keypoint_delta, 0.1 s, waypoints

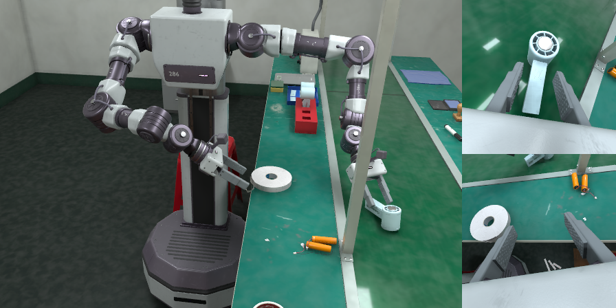R 43 685 1101, 83 56 1, 5 -6 -100, 83. L 459 768 1089, 26 55 -80, -95 -1 -32, 51. Camera 1562, 0 48 88, 100 -1 0

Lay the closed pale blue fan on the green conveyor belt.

R499500500501499495500500504 L490460520483500495517500506
